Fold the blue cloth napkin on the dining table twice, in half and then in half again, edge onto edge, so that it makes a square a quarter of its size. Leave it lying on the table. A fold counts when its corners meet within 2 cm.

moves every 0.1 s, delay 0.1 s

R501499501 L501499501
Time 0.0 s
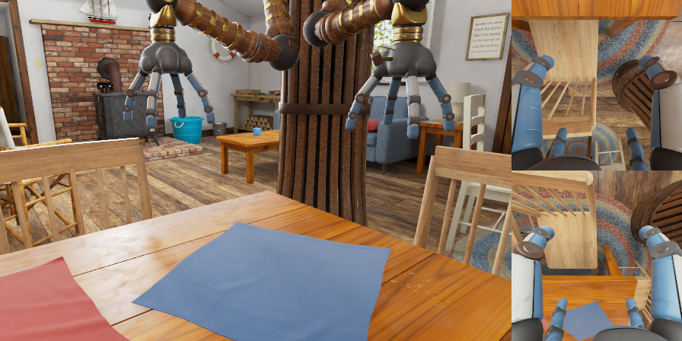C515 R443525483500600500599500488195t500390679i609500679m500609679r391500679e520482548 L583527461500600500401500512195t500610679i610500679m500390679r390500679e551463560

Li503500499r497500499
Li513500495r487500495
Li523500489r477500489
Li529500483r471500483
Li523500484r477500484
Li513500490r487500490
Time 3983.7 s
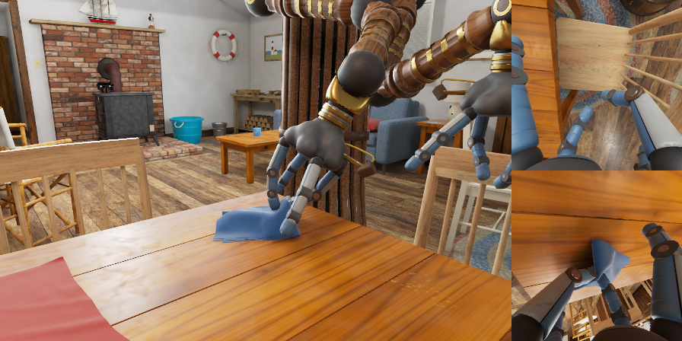C515 R514562417450587499413450500000t500493680i615500677m500512680r384500677e576458511 L606543408500600500502500600030t500525679i646500657m500475679r354500657e583506505

R506506501e497511502
R502501502e496506498
R500499501500500500500e495502496
R499499501
hold
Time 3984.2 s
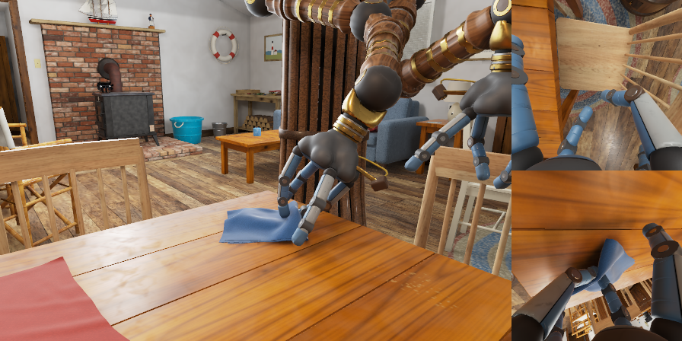C515 R518565418447585498415447500000t500493680i615500677m500512680r384500677e576463513 L606543408500600500502500600030t500525679i646500657m500475679r354500657e583506505

hold
hold
Rt500522485i501500500m500468478r500500499
Rt500512490i510500495m500479485r491500495
Rt500493498i517500491m500499495r478500487
Rt500484500i523500486m500512499r478500487
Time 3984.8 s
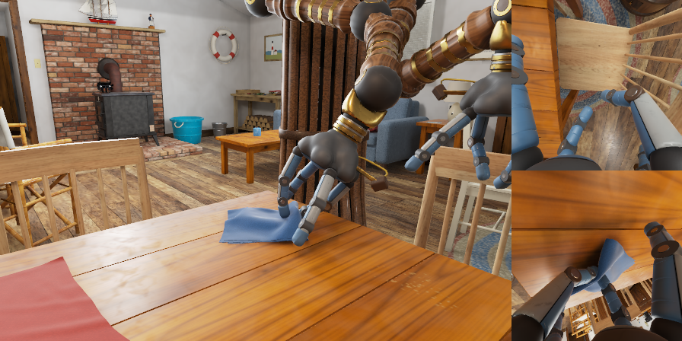C515 R518565418447585498415447500000t500492679i620500675m500512679r380500675e576463513 L606543408500600500502500600030t500525679i646500657m500475679r354500657e583506505

Rt500483501i516500489m500515501r484500489
Rt500487501i515500489r488500491
Rt500496500m500506501r491500493
hold
Rr499500499
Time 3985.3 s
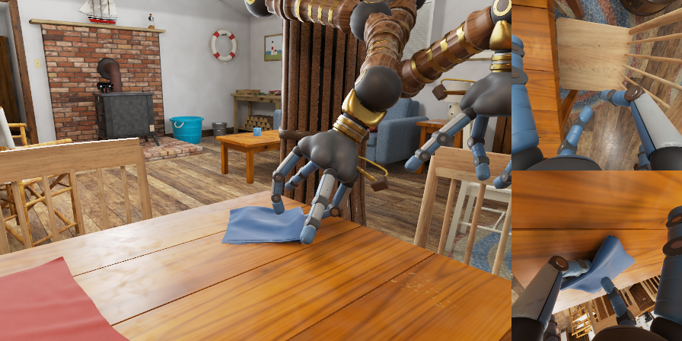C515 R518565418447585498415447500031t500475679i645500658m500525679r354500658e576463513 L606543408500600500502500600030t500525679i646500657m500475679r354500657e583506505

Re494497494
Re493491491
Re493490491
R504498501
R513495501
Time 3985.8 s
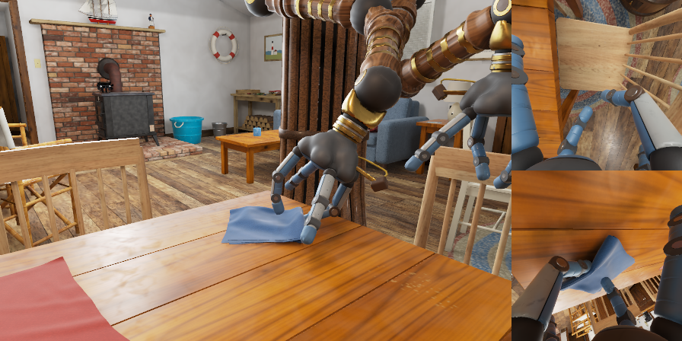C515 R518565417447585498415447500030t500475679i646500658m500525678r354500658e576459511 L606543408500600500502500600030t500525679i646500657m500475679r354500657e583506505

R519491502500500498500
R520485502500500495500
R515477502500500492500
R507471502500500488500e499461490
R497470501501501485500
